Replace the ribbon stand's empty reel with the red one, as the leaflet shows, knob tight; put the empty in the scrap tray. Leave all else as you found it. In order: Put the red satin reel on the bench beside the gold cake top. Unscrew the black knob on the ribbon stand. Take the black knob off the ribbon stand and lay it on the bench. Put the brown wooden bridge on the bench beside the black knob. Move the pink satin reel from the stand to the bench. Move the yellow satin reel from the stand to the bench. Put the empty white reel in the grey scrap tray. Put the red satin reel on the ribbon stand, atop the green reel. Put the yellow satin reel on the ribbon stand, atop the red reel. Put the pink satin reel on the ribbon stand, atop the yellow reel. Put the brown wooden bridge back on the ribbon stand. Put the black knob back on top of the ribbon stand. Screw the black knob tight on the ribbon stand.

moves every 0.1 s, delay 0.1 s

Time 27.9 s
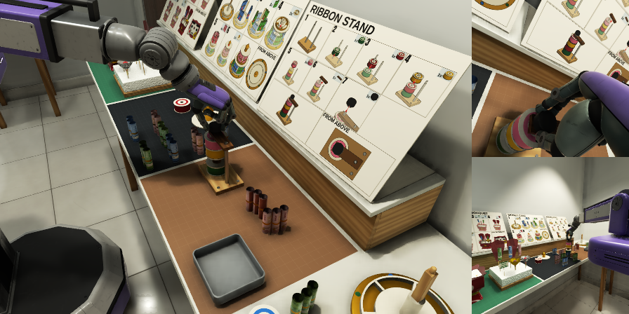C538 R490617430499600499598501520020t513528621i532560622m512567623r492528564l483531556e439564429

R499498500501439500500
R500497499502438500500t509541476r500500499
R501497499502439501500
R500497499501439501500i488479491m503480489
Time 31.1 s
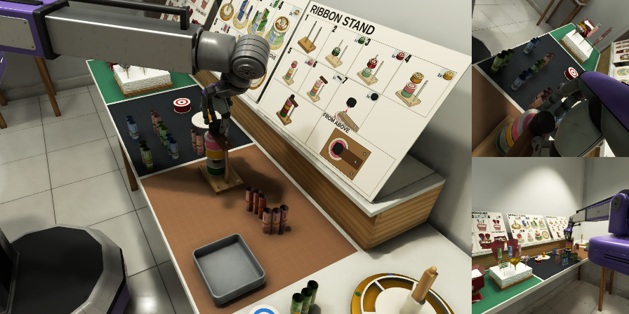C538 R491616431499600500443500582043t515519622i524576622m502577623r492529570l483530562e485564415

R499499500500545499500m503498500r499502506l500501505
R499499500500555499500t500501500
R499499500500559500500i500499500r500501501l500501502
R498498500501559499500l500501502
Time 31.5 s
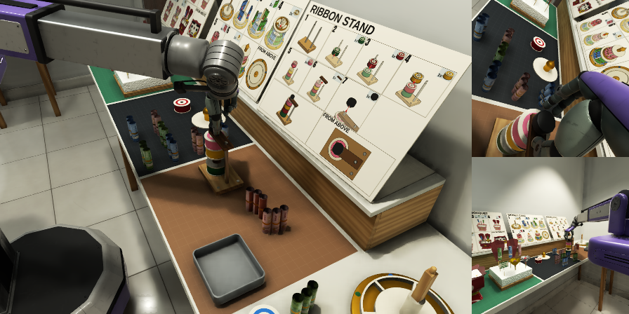C538 R491616430499600499501501600041t515520622i524575623m506575623r491531577l482531568e473564410

R498498500500559499500l500501502
R498499499500560499500
R499499500500560499500
R499499500499559499500l500500501
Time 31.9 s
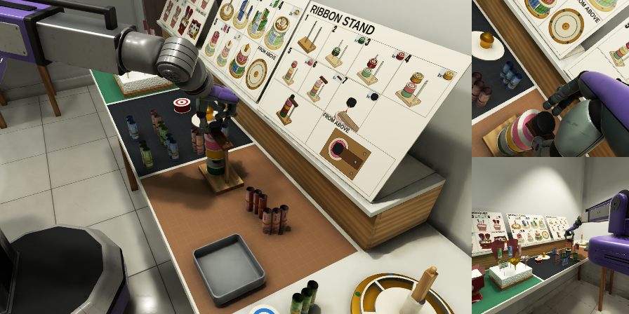C538 R490616430498600501574501568041t515520622i524575623m506575623r491532578l482532570e451563414

R499499501499558499500
R499499501499558499500
R499499501499557499500
R500499501498557499500
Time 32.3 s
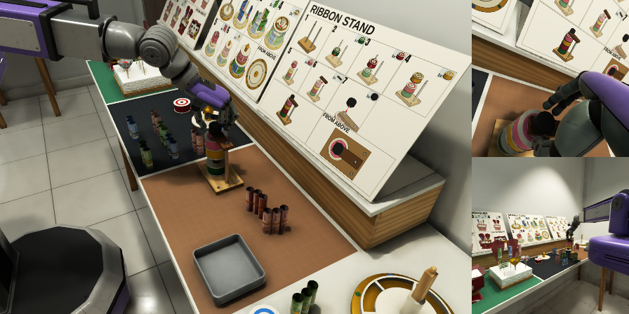C538 R490616430498600502600502494040t515520622i524575623m506575623r491532578l482532570e439563429

R500499501498558499500
R500498500498559500500
R500499500498559500500
R500499500498559500500
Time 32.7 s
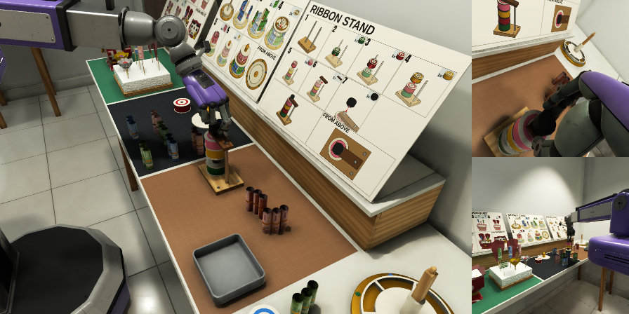C538 R490616431500600502566502425040t515520622i524575623m506575623r491532578l482532570e442563446

R500499500498560501500
R500499500499560501500
R500499500499559501500
R500499500499559502500
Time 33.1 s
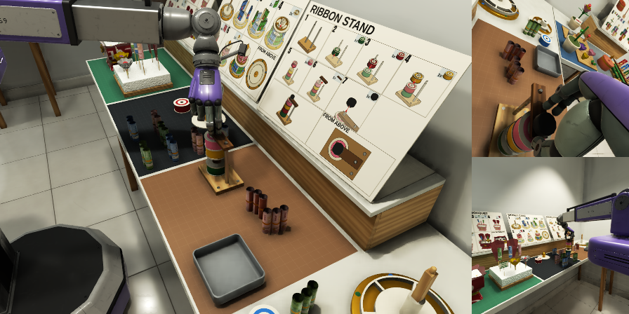C538 R490616431502600501491501400040t515520622i524575623m506575623r491532578l482532570e461563456

R500499499500558502500
R500498499500543502500
R499498499500521502500
R499498500500506501500
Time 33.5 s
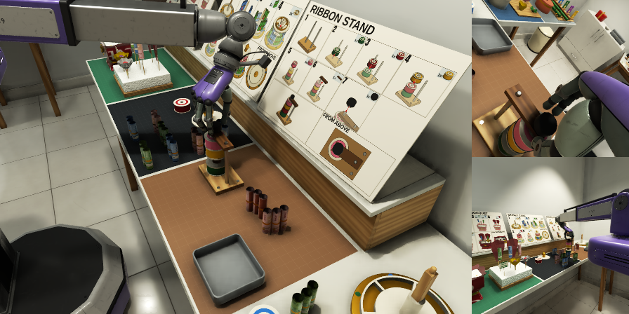C538 R490616431501600500431500428040t515520622i524575623m506575623r491532578l482532570e480564453

R499499500
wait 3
R499501500
hold
R499501499
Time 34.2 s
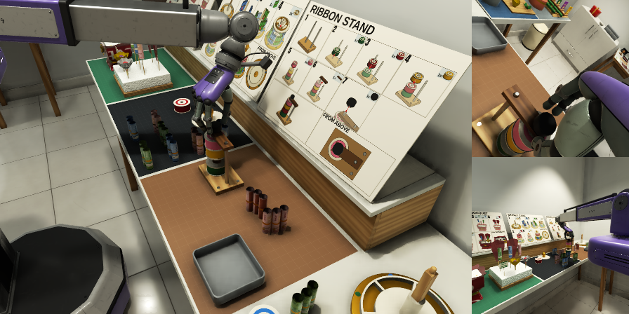C538 R490616431500600500429500429040t515520622i524575623m506575623r491532578l482532570e482564452

hold
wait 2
Rt500502500i500495499m500499500
Rt500505500i500492500m500496500
hold
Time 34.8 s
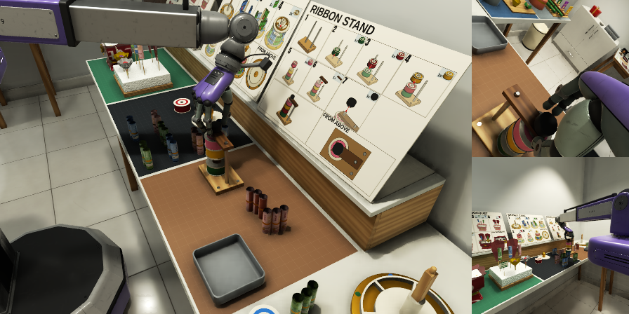C538 R490616431500600500429500429040t515520622i524574623m506575623r491532578l482532570e482564452

Rt500504500i500495500m500496500
Rt500504500i500494499m500496500
Rt500504500i500493499m500496500
R499499500500495500500t500499500i500499500m501496500
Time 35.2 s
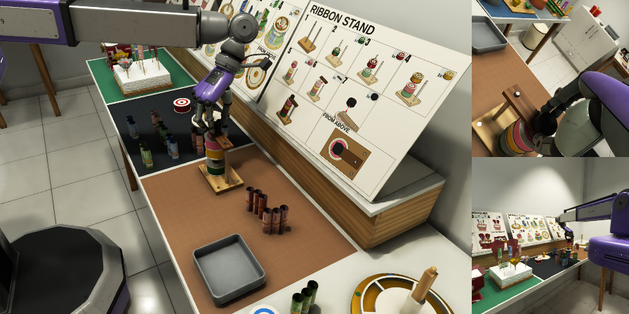C538 R490616431500600500429500429029t515524622i524566623m506570623r491532578l482532570e482564452

R499499500500475500500m501496500
R499499500500454500500t500503499i499498500m500501500
R499499500500441500500t500511498i499494499m500497499r500499498l501500499
R499499500500438499500t501517495i498490498m499494497r500499496l501499496
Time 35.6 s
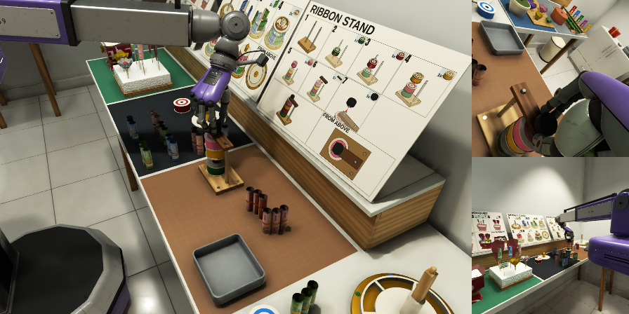C538 R490616431500600500454500411028t515524622i524566623m507567623r491532578l482532570e475564455

R499499500500438499500t501520494i498489497m500491497l502499496
R498498500500439499500r500499496l502499496
R498498500500439499500i499488497r500499496l502500496
R498498499500439499500r500499496l501500496
